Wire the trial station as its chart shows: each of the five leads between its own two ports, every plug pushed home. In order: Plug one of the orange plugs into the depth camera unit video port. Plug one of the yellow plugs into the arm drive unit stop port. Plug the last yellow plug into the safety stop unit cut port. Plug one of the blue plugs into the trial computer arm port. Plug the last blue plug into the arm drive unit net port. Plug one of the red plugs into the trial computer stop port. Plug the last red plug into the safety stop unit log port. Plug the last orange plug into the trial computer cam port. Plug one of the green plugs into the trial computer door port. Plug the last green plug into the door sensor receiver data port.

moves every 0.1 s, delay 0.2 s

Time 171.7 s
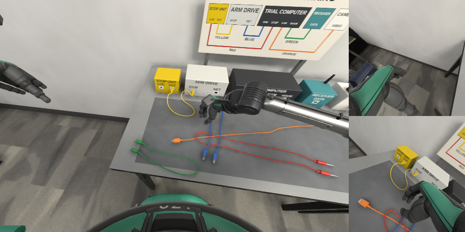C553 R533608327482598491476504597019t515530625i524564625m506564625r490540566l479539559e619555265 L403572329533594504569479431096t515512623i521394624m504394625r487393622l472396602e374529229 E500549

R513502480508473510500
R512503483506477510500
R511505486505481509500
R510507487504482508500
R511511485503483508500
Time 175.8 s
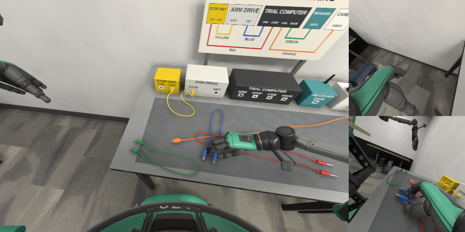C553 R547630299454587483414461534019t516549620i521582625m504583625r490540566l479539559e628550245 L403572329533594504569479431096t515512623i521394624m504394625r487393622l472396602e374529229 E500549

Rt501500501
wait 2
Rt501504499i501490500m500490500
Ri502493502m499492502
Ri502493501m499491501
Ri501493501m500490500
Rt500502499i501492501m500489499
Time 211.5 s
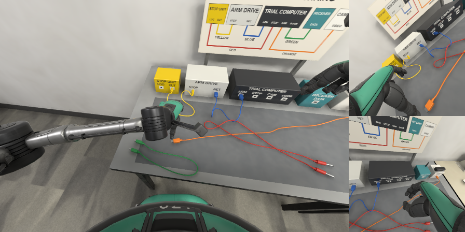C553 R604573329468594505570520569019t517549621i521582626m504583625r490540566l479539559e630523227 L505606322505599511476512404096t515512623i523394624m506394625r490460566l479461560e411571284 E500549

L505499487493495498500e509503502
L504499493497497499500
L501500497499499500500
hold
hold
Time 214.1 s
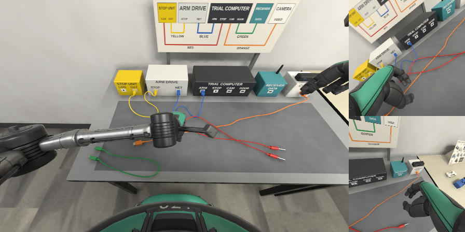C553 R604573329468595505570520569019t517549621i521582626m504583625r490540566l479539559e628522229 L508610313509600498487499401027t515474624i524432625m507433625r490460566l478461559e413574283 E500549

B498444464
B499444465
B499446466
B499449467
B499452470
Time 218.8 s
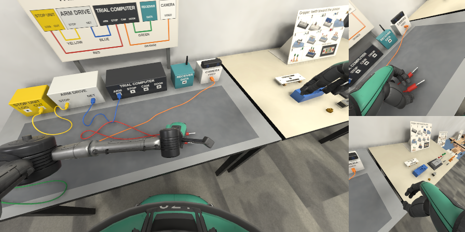C553 R604573329468594505570520569019t517549621i521582626m504583625r490540566l479539559e630523228 L511628315509600499489499401025t515473624i524433625m506433625r490460566l478461559e418580280 E500549

Lt500496500i500505500
Lt500495500i500506500m500504501
Lt500497500i500502500m500504501
Lt500500499i500500499m500505500
Lt500501499m500505500
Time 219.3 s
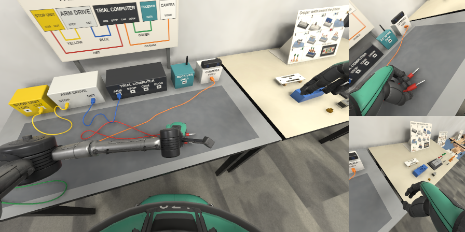C553 R604573329468594505570520569019t517549621i521582626m504583625r490540566l479539559e630523227 L511628315508600499489500401012t515467625i524441626m506439625r490460566l478461559e418580280 E500549

Lm500505500
Lm500504500
Lt501497500m500501500
Lt501489497i499504499m500503498r500500498l501499499
Lt502481494i498507498m500506497r500500497l501499497
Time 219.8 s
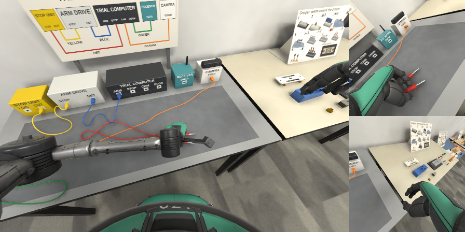C553 R604573329468594505570520569019t517549621i521582626m504583625r490540566l479539559e630523227 L511628315508600499489500401010t515468624i524441625m506445625r490460566l478461559e418580280 E500549

Lt502481493i498509497m500508496r500500497
Lt502481493r500500497l501500497
L500501499m499509496r500500497
L500494499r500500497l500500498
L499485500499498500500r500500497l500500498
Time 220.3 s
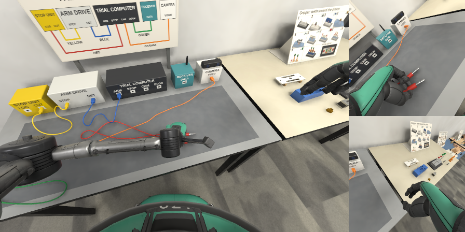C553 R604573329468594505570520569019t517549621i521582626m504583625r490540566l479539559e630523227 L511628315508600498489499401006t515465624i523442625m507445625r490460563l479460556e418580280 E500549

L494475505498493500500
L488470509496486500500i498509497r500499497l500499498
L482471513495479500500
L478475516493474500500e506496508
L476478517492472499500r499499499l500499499
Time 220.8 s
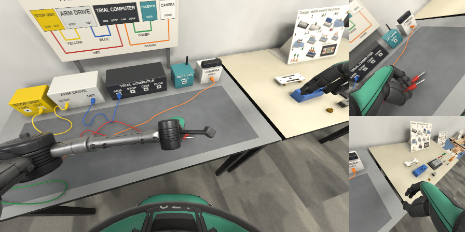C553 R604573329468594505570520569019t517549621i521582626m504583625r490540566l479539559e630523227 L508619317509600496500496400006t515465624i523442625m506445625r490460559l479460553e419579282 E500549

L475481518492471499500
L474487518493471498500
L473493518493471497500i499510497r500499499
L472497518493471497500e496496502
L472499519494472496500e489485507
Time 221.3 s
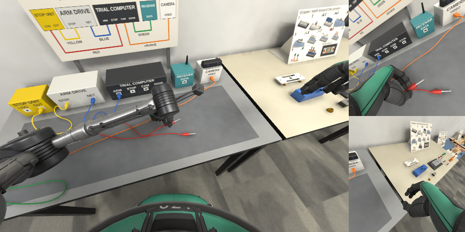C553 R604573329468594505570520569019t517549621i521582626m504583625r490540566l479539559e630522227 L496608325516598489548483414006t515465624i523441625m506445625r490458557l478459551e421578284 E500549

L472499519495472495500e484479508
L471500518496471494500e483478506
L471500518496471494500e482478505
L471500518496472494500e482477504
L471501518497472493500e483483500
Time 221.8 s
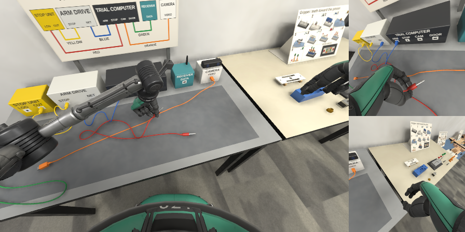C553 R604573329468594505570520569019t517549621i521582626m504583625r490540566l479539559e630522227 L481607335531595491582469453006t515465624i524442625m506445625r490458556l478459551e415571286 E500549

L471503518499472493500e487493495
L469510519499473493500e490502491
L468517519500476494500e491505490
L472521517501480495500e493505491
L477520514501485496500
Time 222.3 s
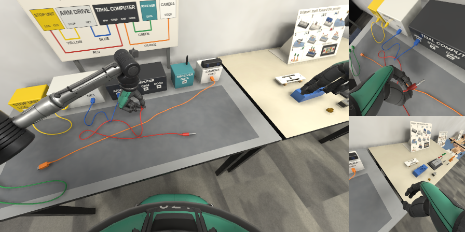C553 R604573329468594505570520569019t517549621i521582626m504583625r490540566l479539559e630522227 L466609346544589507590456501006t515465624i524442625m506445625r490458556l478459551e407564285 E500549

L485514509500491498500
L491508505500495499500
L496503502
L499501500
hold
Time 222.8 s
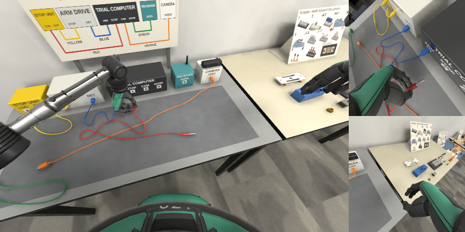C553 R604573329468594505570520569019t517549621i521582626m504583625r490540566l479539559e630522227 L456618353547586518584450523006t515465624i524442625m506445625r490458556l478459551e405567282 E500549

hold
hold
L499500506501499500500
L497501514
L495502520
L495503522500499500500
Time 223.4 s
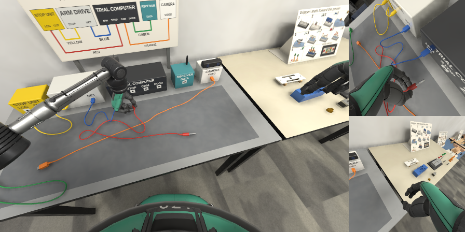C553 R604573329468594505570520569019t517549621i521582626m504583625r490540566l479539559e630522227 L455618355547586519583450523006t515465624i524442625m506445625r490458556l478459551e405567282 E500549

L495503522
L496502518501499501500
L497501512
L498500507
L498500506
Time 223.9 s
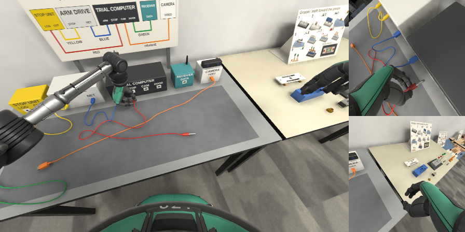C553 R604573328468594505570520569019t517549621i521582626m504583625r490540566l479539559e630522227 L453620365546586520583450524006t515465624i524442625m506445625r490458556l478459551e411566287 E500549

L498500507
L498500506
L499500505
L499499504
L499499504
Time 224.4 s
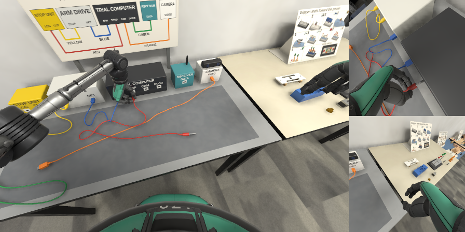C553 R604573329468594505570520569019t517549621i521582626m504583625r490540566l479539559e630522227 L452620369546587521583450524006t515465624i524442625m506445625r490458556l478459551e414565289 E500549

hold
hold
hold
hold
hold
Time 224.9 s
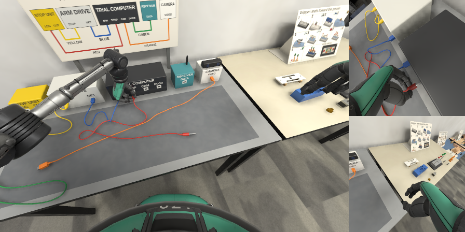C553 R604573329468594505570520569019t517549621i521582626m504583625r490540566l479539559e630522227 L451620371546586521583450524006t515465624i524442625m506445625r490458556l478459551e415565290 E500549

hold
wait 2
L500500499
hold
hold
L500500500
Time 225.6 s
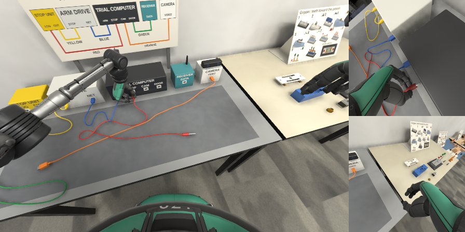C553 R604573329468594505570520569019t517549621i521582626m504583625r490540566l479539559e630522227 L451620371546586521583450524006t515465624i524442625m506445625r490458556l478459551e414565290 E500549

L500500502
L499500506
L498500508
L498500508
L498499508
L497499508
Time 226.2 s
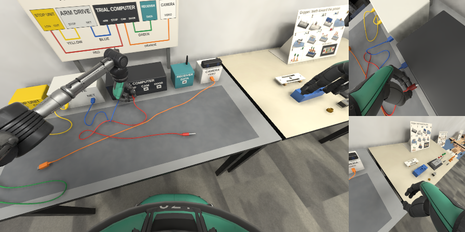C553 R604573329468594505570520569019t517549621i521582626m504583625r490540566l479539559e630522228 L451620373546587520583450524006t514465624i523442625m506445625r490458556l478459551e416564291 E500549

hold
hold
hold
hold
L500500501m500509496r500499500
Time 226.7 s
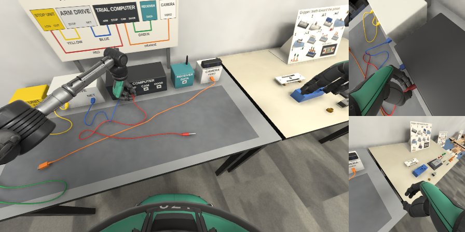C553 R604573329468594505570520569019t517549621i521582626m504583625r490540566l479539559e630522227 L450620374546587520583450524006t514465624i523442625m506445625r490458556l478459551e417564292 E500549

L500500500t503487496i499506498m500505497r500500501l500500501
L500500499t501497499i500499499m500497499r500501503l501502503
L500500499t500505501i500494500m500492500r500502508l501502507
L502501496t500506501i500494500m500492501r500501505
L503502494t500506501m500494501
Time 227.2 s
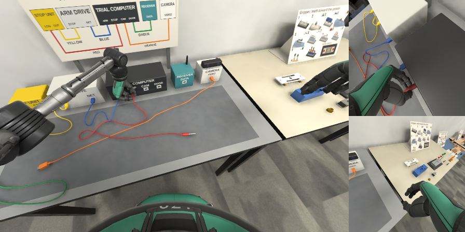C553 R604573329468594505570520569019t517549621i521582626m504583625r490540566l479539559e630522227 L451620374546586521583450524008t515465624i524441625m506443624r490458558l479460553e417564291 E500549

L502501494t500503500r500500502l500500502
L501500495t501500500r500501503
Lt500499500i500501500r500500502
Lr500500502
Lm500501500r500500501
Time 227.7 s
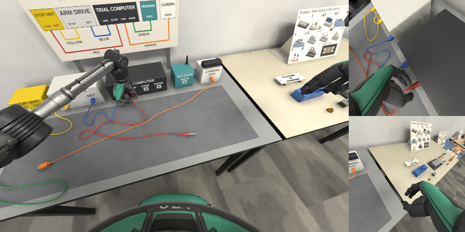C553 R604573329468594505570520569019t517549621i521582626m504583625r490540566l479539559e630522227 L451620371546587521583450524020t515471625i524436625m506436625r490460565l479461559e415565290 E500549

hold
Lt500496500i500503500m500503500
Lt500494500i500505500m500505500
Lt500494500i500505500m500505500
Lt500494500i500505500m500505500
Lt500495500i500505500m500505500
Lt500500499i500501500m500505500
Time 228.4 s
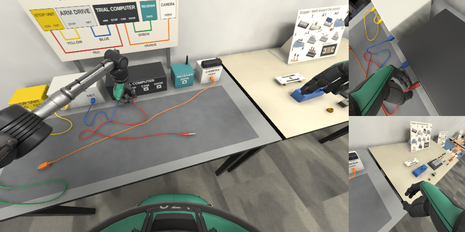C553 R604573329468594505570520569019t517549621i521582626m504583625r490540566l479539559e630522227 L451620371546587521583450524009t515465625i524441626m506440625r490460566l479461559e415565290 E500549

Lt500500499m500506499
Lm500506499
Lm500506499
Lm500506500
Li500502499m500502499
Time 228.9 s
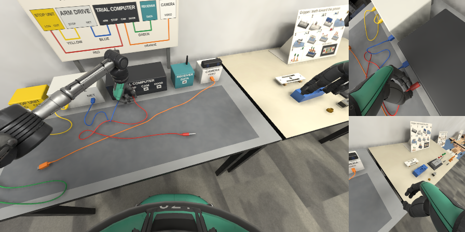C553 R604573329468594505570520569019t517549621i521582626m504583625r490540566l479539559e630522227 L451620371546587521583450524006t515466625i524442626m507446626r490460566l479461559e415565290 E500549

Lt501484495i499508497m499508495r500500499l500500499
Lt503471488i497514494m498514491r500500497l500500497
Lt505462481i496518492m498518489l501500497
Lr500500497
L500499501t505465482r500500497l501499498
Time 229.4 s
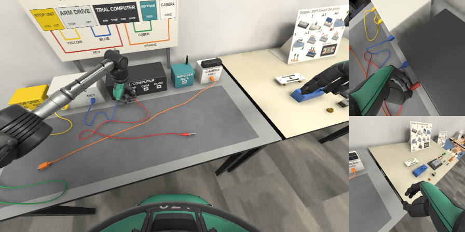C553 R604573329468594505570520569019t517549621i521582626m504583625r490540566l479539559e630522227 L451620371546586521583450524002t515464624i524444625m507449625r490460565l479461558e415565290 E500549

L500499502m499516490l500500498
L499499504r500500497l500500498
L498499506r500500497l500500498
L498499507
L498499509i497519492r500499497l500499498
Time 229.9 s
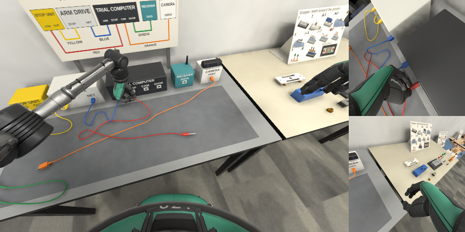C553 R604573329468594505570520569019t517549621i521582626m504583625r490540566l479539559e630522228 L451620372546587521583450524000t514462624i523443625m506450625r490460561l479460555e416565291 E500549

L497499511
L496499512
Lt506465482m498517490r499499499l500499499
hold
hold
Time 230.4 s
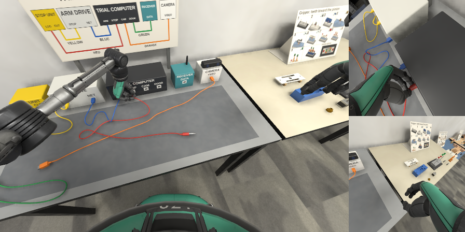C553 R604573329468594505570520569019t517549621i521582626m504583625r490540566l479539559e630522228 L450620374546587520583450525000t513462624i529444625m506450625r490459557l479459552e418564292 E500549

Lr500498499
L499499506
L499499509
L498499512
hold
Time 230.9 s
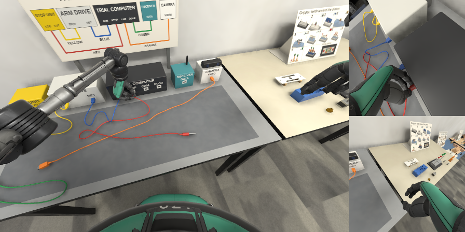C553 R604573329468594505570520569019t517549621i521582626m504583625r490540566l479539559e630522228 L450620375546587520583450525000t514462624i530444625m507451625r490457556l478458551e418564293 E500549

hold
hold
L500499504
L501499499e492499496
L501499498
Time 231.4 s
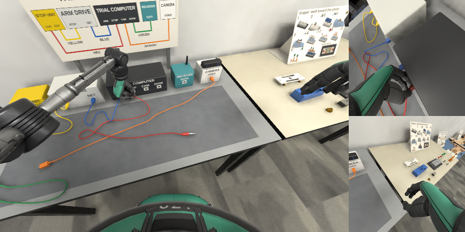C553 R604573329468594505570520569019t517549621i521582626m504583625r490540566l479539559e630523228 L450620376546587520583451525000t513462624i530444625m506451625r490457556l478458551e419564294 E500549

L502499498
L502499498
hold
hold
hold
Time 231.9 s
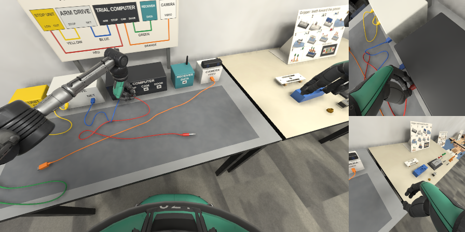C553 R604573329468594505570520569019t517549621i521582626m504583625r490540566l479539559e631522227 L451620374545587521583450525000t515462624i530444626m507451625r490457556l478458551e417564292 E500549

Lt504468484i490517493m498514491r500500501
Lt502484493i492509496m499503496r500501502l501502502
Lt501502500i495498499m500490500r500501505l500501504
Lt501509500i499494499m500485500r500502505l500502505
Lt500510501i500494500m500486501r500501504
Li499495500l500500502
Lt500503500i499498500m500498500r500500502l501500502
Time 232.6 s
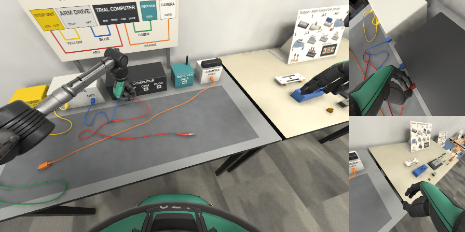C553 R604573329468594505570520569019t517549621i521582626m504583625r490540566l479539559e630522227 L451620374546587521583450524008t516464624i525440625m506443625r490458560l478460555e417564291 E500549

Li499500500m500501500r500500502
Lt500499500m500502500r500500502l501500502
Lr500500502l500500502
hold
Lr500501501
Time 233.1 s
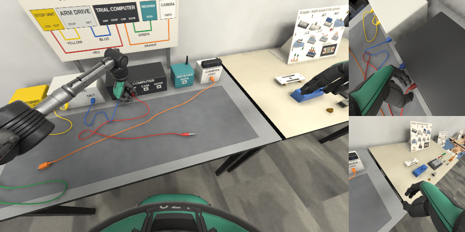C553 R604573329468594505570520569019t517549621i521582626m504583625r490540566l479539559e630522227 L451620374546587521583450524020t515471624i524436625m506436626r490459564l479461559e417564291 E500549

Lr500501501
L499497498t500504500i500496500m500496500
L496492496
L494485491
L494479485
L499477479500505501500
L510478474499514504500
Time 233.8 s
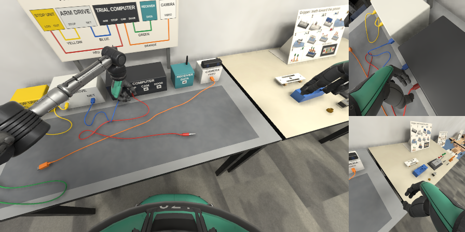C553 R604573329468594505570520569019t517549621i521582626m504583625r490540566l479539559e630522227 L449617372546586521583450524026t515474624i524432625m506432626r490460566l478461560e414563290 E500549

L520483474499522506500
L528490477499527508500
L532496480499529508500e503496505
L534498481501530508500e504496506
L535499479502530508500e505498505
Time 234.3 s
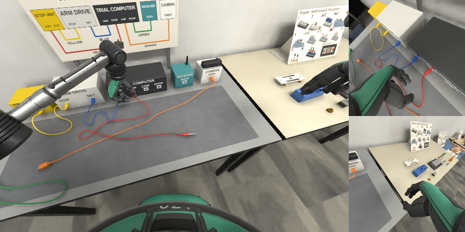C553 R604573329468594505570520569019t517549621i521582626m504583625r490540566l479539559e630522227 L456608359542590508591458499027t515474624i524432625m506432626r490460566l478461560e408562287 E500549

L536499478503530508500
L536499478504529508500
L536499478505529507500
L537499477505530506500
L536500477506530505500
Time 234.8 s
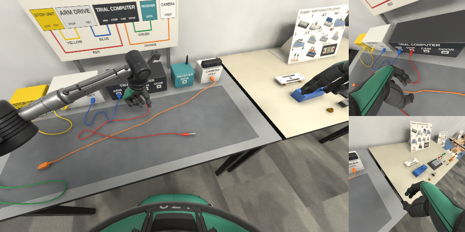C553 R604573328468594505570520569019t517549621i521582626m504583625r490540566l479539559e630522227 L474607347527596493581474448027t515474624i524432625m506432626r490460566l478461560e411561290 E500549

L537501476507529504500e508498505
L537503475507529504500e509497506
L537509475507527503500
L537517476507524502500
L533522478505519501500
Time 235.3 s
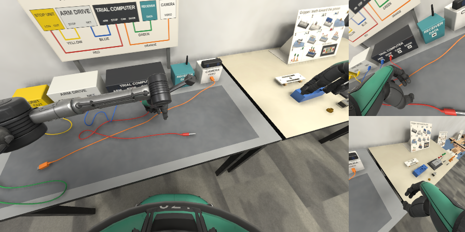C553 R604573329468594505570520569019t517549621i521582626m504583625r490540566l479539559e630522227 L493608334512599494543489410027t515474624i524432625m506432626r490460566l478461560e415560292 E500549

L527522481504514500500
L519518486503510500500
L512512492502506499500
L506506496501503499500
hold
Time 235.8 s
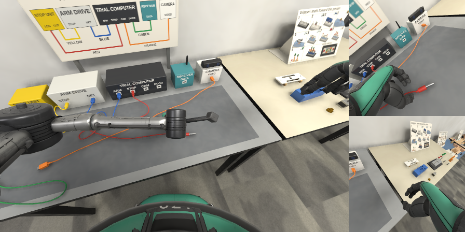C553 R604573329468594505570520569019t517549621i521582626m504583625r490540566l479539559e630522227 L509618323508600500511499401027t515474624i524432625m506432626r490460566l478461560e422566293 E500549

hold
hold
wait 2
L502506501500501500500e503499502
L504513503
L505515503500502500500
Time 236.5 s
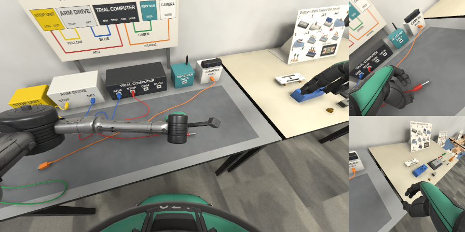C553 R604573329468594505570520569019t517549621i521582626m504583625r490540566l479539559e630522227 L511620322509600501509500400027t515474624i524432625m506432626r490460566l478461560e423567293 E500549

L505514502
L503511501500501500500
L501508501
L500504500
hold
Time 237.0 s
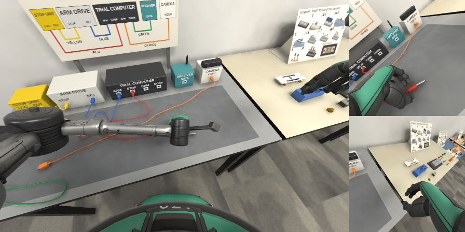C553 R604573328468594505570520569019t517549621i521582626m504583625r490540566l479539559e630522227 L513627324509600500506500400027t515474624i524432625m506432626r490460566l478461560e425568293 E500549

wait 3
L500502499t500494500i500505500m500505500
L501503499
Li500505500m500505500
Lt500496500i500506500m500504500
Lt500496500i500505500m500504501
